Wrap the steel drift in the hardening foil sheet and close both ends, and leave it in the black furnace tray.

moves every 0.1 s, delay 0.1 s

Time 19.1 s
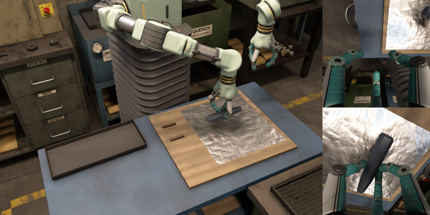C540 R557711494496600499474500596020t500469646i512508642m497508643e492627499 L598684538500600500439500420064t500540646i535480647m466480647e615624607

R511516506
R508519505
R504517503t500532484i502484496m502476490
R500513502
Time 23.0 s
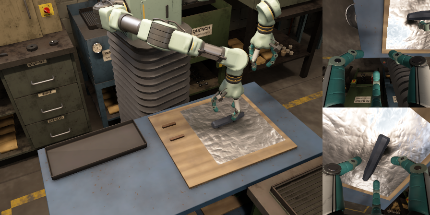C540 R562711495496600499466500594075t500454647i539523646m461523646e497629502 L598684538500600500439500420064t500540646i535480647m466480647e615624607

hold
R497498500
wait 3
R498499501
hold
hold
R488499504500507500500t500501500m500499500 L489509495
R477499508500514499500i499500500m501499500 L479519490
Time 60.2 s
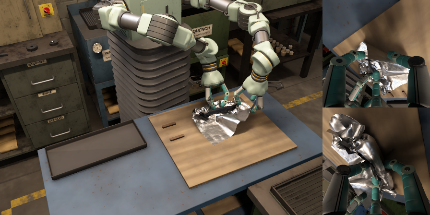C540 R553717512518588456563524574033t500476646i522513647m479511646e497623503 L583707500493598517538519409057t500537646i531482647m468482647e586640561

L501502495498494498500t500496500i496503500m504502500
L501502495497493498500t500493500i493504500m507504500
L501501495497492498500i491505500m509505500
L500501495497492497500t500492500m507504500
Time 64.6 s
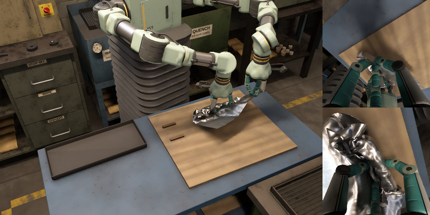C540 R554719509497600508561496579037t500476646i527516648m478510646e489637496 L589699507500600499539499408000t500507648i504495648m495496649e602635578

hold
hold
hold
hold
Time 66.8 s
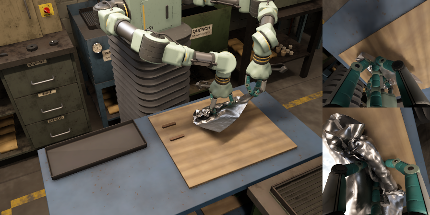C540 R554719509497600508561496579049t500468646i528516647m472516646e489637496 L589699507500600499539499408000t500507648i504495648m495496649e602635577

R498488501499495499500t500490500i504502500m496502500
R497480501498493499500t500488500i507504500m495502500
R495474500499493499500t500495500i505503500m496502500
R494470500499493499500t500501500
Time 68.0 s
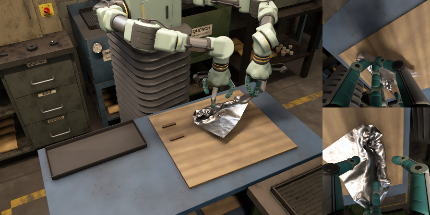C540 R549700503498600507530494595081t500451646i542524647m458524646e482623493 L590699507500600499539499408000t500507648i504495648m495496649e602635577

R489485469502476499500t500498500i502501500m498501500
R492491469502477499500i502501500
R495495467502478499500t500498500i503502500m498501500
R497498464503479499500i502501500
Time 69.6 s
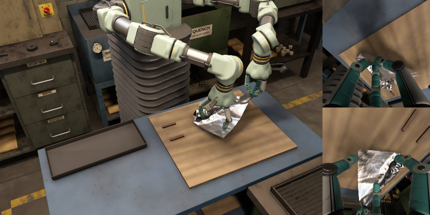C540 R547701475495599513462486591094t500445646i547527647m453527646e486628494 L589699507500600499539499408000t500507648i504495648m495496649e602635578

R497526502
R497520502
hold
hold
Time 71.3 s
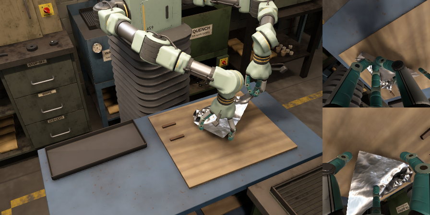C540 R549716476494599514441485580120t500432647i559534647m441534647e490640496 L589699507500600499539499408000t500507648i504495648m495496649e602635577

R495504504502497500500t500506500i497499500m503498500
R495500504t500505500i496498500m504498500
R494499506502499501500t500507500i493496500m504498500
R494498506502500501500t500501500i496498500m504498500
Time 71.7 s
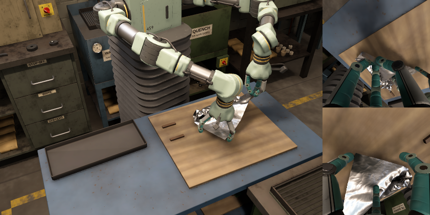C540 R549718476494599516439484577112t500437647i556532647m444532647e490641496 L589699507500600499539499408000t500507648i504495648m495496649e602635577

R494498506502500501500t500504500i494496500m507496500
R494498506502500501500t500507500i496498500m504497500
R495497506502500501500t500509500i493496500m507496500
R495495506502501501500t500508500i496498500m504498500
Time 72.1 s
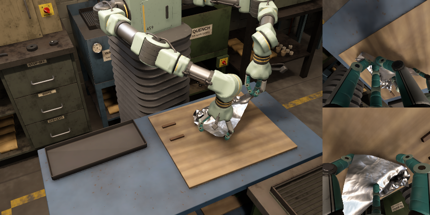C540 R548718478493598518439481577098t500443647i549528647m450529647e489640496 L589699507500600499539499408000t500507648i504495648m495496649e602635578

R496493505501502500500t500506500i496498500m507496500
R497489504500503500500t500505500i496497500m504498500
R497485503499503500500t500504500m504498500
R497483503498503500500t500504500i496497500m504497500
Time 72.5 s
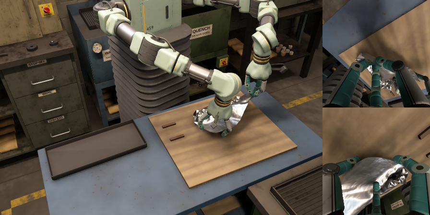C540 R547716479492598519440480577083t500452647i544526647m457525647e488639495 L589699507500600499539499408000t500507648i504495648m495496649e602635578

R496483503498503500500t500505500i496498500m504497500
R496484503498504500500t500505500i496498500m504497500
R496485504498504500500t500505500i496498500m504498500
R496486505498504500500t500504500i495498500m505498500
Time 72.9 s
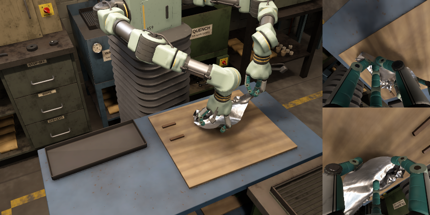C540 R546712479493598518442481580072t500458647i540523647m461522647e486635494 L589699507500600499539499408000t500507648i504495648m495496649e602635578

R495485506498504500500t500505500i495497500m505498500
R494485506498504500500i495497500m504498500
R493487507498504500500t500501500i499499500m501499500
R495490506t500505499i494496499m506496499
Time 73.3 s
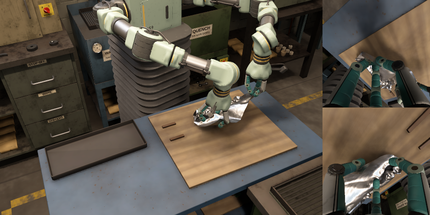C540 R546708481493599516446483582061t500463647i534520647m466520647e484632492 L589699507500600499539499408000t500507648i504495648m495496649e602635577

R496494504499502500500t500501500i498499500m503498500
Rt500504499i495497499m505497499
Rt500498500i501500500m499500500
Ri501500500m499501500
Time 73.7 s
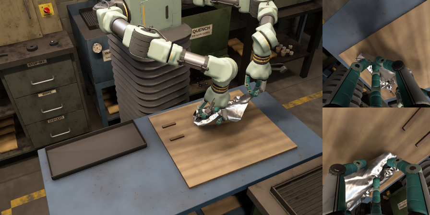C540 R545706482494599515448484584053t500466646i530518647m470517646e482629491 L589699507500600499539499408000t500507648i504495648m495496649e602635577

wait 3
R499498501
R500499501
hold
hold
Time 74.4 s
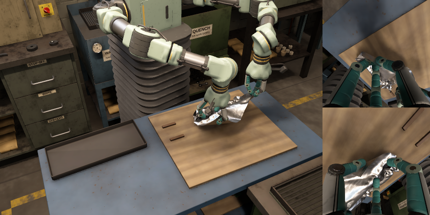C540 R545705482494599515448484584055t500464646i531517646m469518646e482629492 L589699507500600499539499408000t500507648i504495648m495496649e602635577

hold
hold
R502499499499503500500i499500500m501499500
R505499498499505500500t500506499i491496498m508495498
R508500497498508500500t500502500i497499500m502499500
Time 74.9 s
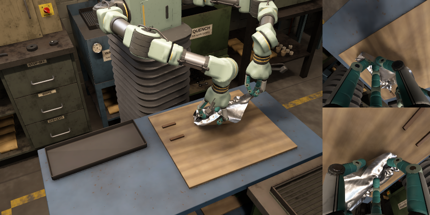C540 R545706482494599515449484584055t500464646i531517646m469518646e482630492 L589699507500600499539499408000t500507648i504495648m495496649e602635577

R508500497498508500500t500507501i494497501m506497501
R508500497497509500500t500501500i499499500m501500500
R506500497497508500500t500509497i489493496m511493496
R505500497497508500500t500506500i495497500m505497500
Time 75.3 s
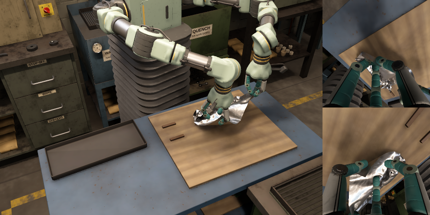C540 R548706480495599513456486588043t500470646i525515647m475515646e485630493 L589699507500600499539499408000t500507648i504495648m495496649e602635577

R504500497497507500500t500509501i492495501m507495501
R504500497497507500500t500508502i493496502m506496502
R503500497497507500500t500504501i497498501m503499501
R502500498498507499500t500505500i496498500m504498500
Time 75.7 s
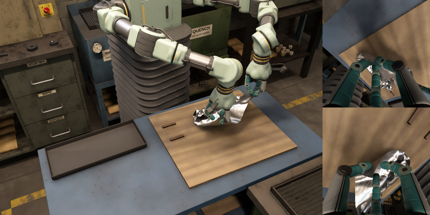C540 R550706479496599511463488592023t500480647i516509647m483510646e487631494 L589699507500600499539499408000t500507648i504495648m495496649e602635577

R501499499498507499500t500505500i495497500m504498500
Rt500505500
Rt500505500i495497500m504497500
Rt500505500i495497500m504497500
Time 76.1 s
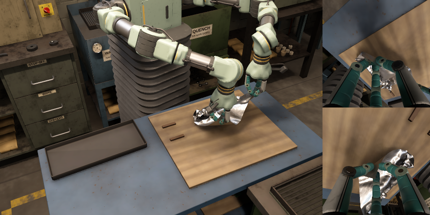C540 R551707478497600509470491595012t500486647i511506647m487507647e487631494 L589699507500600499539499408000t500507648i504495648m495496649e602635577

R498499501t500505500i495497500m504497500
Rt500505500i495497500m505498500
Rt500506500i494497500m505498500
Rt500507499i493496499m505497500
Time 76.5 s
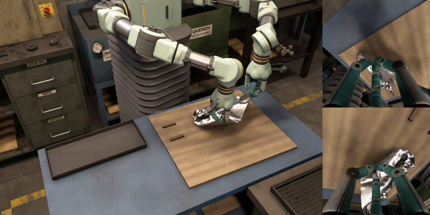C540 R551707478497600509470491595002t500491647i507504648m492505647e487631494 L589699507500600499539499408000t500507648i504495648m495496649e602635577

Rt500508498m506496499
Rt500504498i496497497m507496498
Rt500512494i485491491m512493493
R497498502t500522487i473484480m524486482
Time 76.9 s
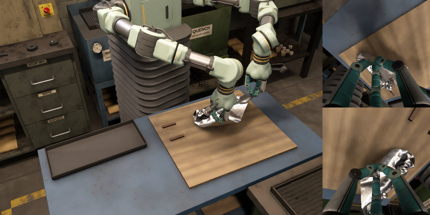C540 R551707478497600509470491595000t500492649i506504650m493504649e487631494 L589699507500600499539499408000t500507648i504495648m495496649e602635577

R493494503499499500500t500531479i464478467m533480469
R488491505498497499500t500532478i464478465m534480467 L498498502
R484487506497496499500m533480468
R482486507497496498500m533480469 L498498503
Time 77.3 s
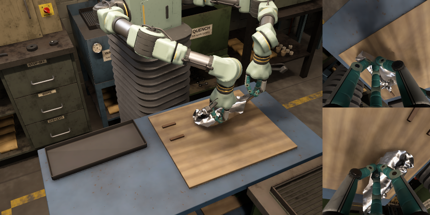C540 R550706478497600508469492595000t500493649i505504649m494504648e485630493 L589699507500600499539499408000t500507648i504495648m495496649e602635578

R482486508497496498500t500531478 L498498503
R482486508497496498500 L498498504
R499500500500500500500 L499499500
R499499501
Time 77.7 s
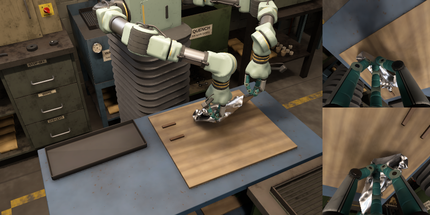C540 R547703479498600506467494594000t500493648i505505649m495504647e481627491 L589698508500600499539499408000t500508648i504495648m495496649e602635578

Ri463477465
hold
hold
hold
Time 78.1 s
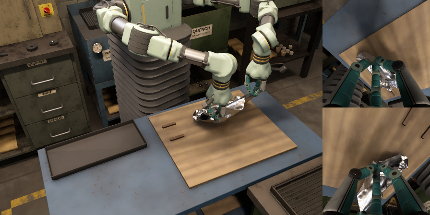C540 R547704480498600506467494594000t500493648i505505650m495504647e481627491 L589699508500600499539499408000t500508648i504495648m495496649e602635578

hold
hold
Ri463477464m532480470
hold
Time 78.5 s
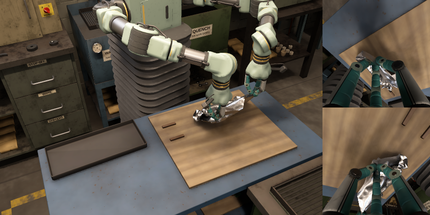C540 R547704479498600506467494594000t500493648i505505650m495504647e481627491 L589699508500600499539499408000t500508648i504495648m495496649e602635578

hold
hold
hold
hold
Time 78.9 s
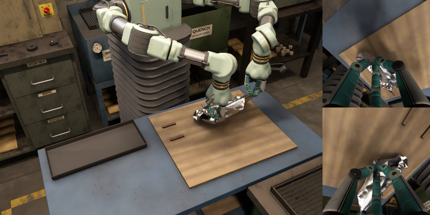C540 R547704479498600506467494594000t500493648i505505650m495504647e481627491 L589699508500600499539499408000t500508648i504495648m495496649e602635578

hold
hold
Rm532480471
hold
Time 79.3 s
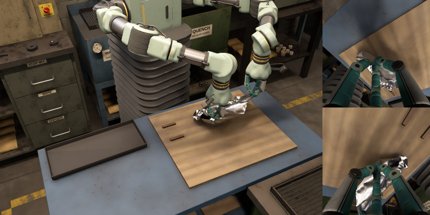C540 R547704479498600506467494594000t500493648i505505650m495504647e481627491 L589699508500600499539499408000t500508648i504495648m495496649e602635578

hold
hold
hold
hold
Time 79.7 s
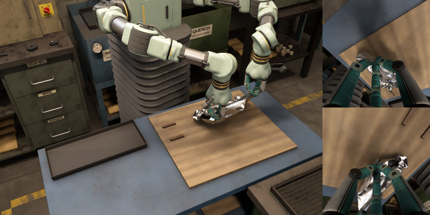C540 R547703479498600506467494594000t500493648i505505650m496504647e481627491 L589699508500600499539499408000t500508648i504495648m495496649e602635578

hold
hold
hold
hold
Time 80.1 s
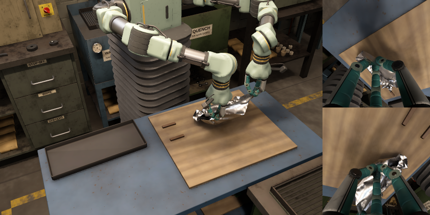C540 R547704479498600506467494594000t500493648i505505650m496504647e481627491 L589699508500600499539499408000t500508648i504495648m495496649e602635578

hold
hold
hold
hold
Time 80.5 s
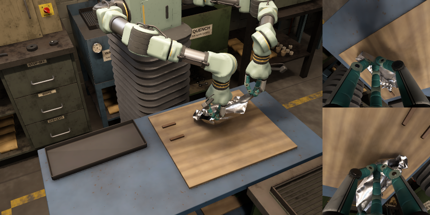C540 R547704479498600506467494594000t500493648i505505650m495504647e481627491 L589699508500600499539499408000t500508648i504495648m495496649e602635578

hold
hold
hold
hold
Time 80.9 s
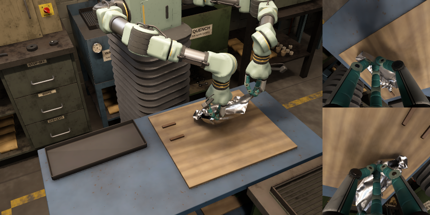C540 R547704479498600506467494594000t500493648i505505650m496504647e481627491 L589699508500600499539499408000t500508648i504495648m495496649e602635578

hold
hold
hold
hold
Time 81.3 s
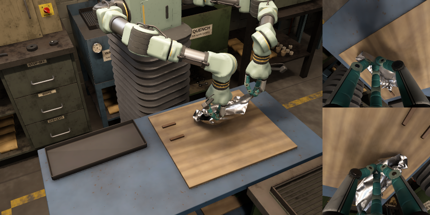C540 R547704479498600506467494594000t500493648i505505650m495504647e481627491 L589699508500600499539499408000t500508648i504495648m495496649e602635578

hold
hold
hold
hold
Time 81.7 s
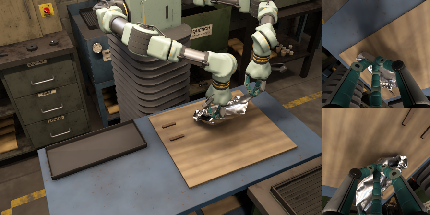C540 R547704479498600506467494594000t500493648i505505650m495504647e481627491 L589699508500600499539499408000t500508648i504495648m495496649e602635578

hold
hold
hold
hold
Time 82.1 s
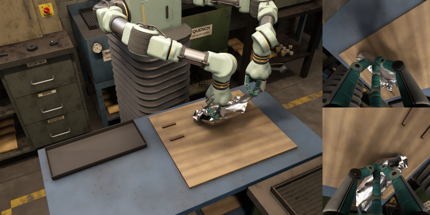C540 R547704479498600506467494594000t500493648i505505650m495504647e481627491 L589699508500600499539499408000t500508648i504495648m495496649e602635578

hold
hold
hold
hold
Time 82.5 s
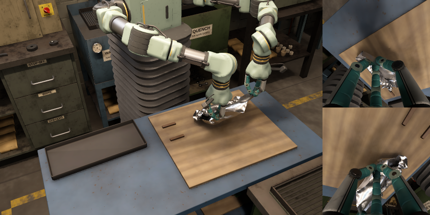C540 R547704479498600506467494594000t500493648i505505650m495504647e481627491 L589699508500600499539499408000t500508648i504495648m495496649e602635578

hold
hold
hold
hold
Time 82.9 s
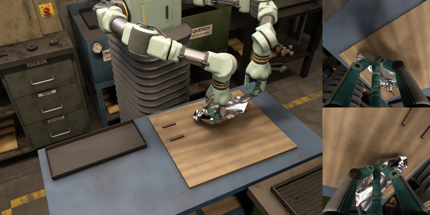C540 R547704479498600506467494594000t500493648i505505650m495504647e481627491 L589699508500600499539499408000t500508648i504495648m495496649e602635578

hold
hold
hold
hold
